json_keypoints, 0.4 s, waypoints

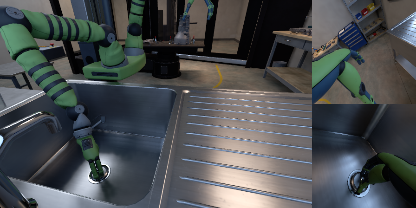R 219 -741 641, -2 1 -100, 64 -77 -2, 38, tips 15 14 147, 23 68 144, 7 67 144. L 554 -78 1166, 0 0 -100, -100 0 0, 118, tips 15 27 141, 23 -110 144, 6 -110 144. Camera 561 -1066 1164, -22 84 -49, 97 23 -3
{"right": {"points": [221.5, -741.5, 760.6, 200.7, -718.4, 641.1, 238.2, -763.0, 640.1], "thumb": [14.7, 14.2, 146.5], "index": [22.9, 67.7, 144.1], "middle": [6.6, 67.2, 144.3]}, "left": {"points": [554.5, -77.9, 1285.8, 485.3, -77.7, 1165.9, 623.4, -77.7, 1165.7], "thumb": [15.1, 27.5, 140.9], "index": [23.1, -110.2, 143.8], "middle": [6.1, -110.3, 143.7]}}

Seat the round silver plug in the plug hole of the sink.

{"right": {"points": [221.3, -741.2, 772.5, 197.7, -714.7, 653.0, 240.9, -766.1, 652.0], "thumb": [14.6, 9.3, 146.5], "index": [22.9, 71.9, 144.1], "middle": [6.6, 71.7, 144.3]}, "left": {"points": [554.2, -78.1, 1285.6, 485.1, -77.9, 1165.7, 623.2, -78.0, 1165.6]}}
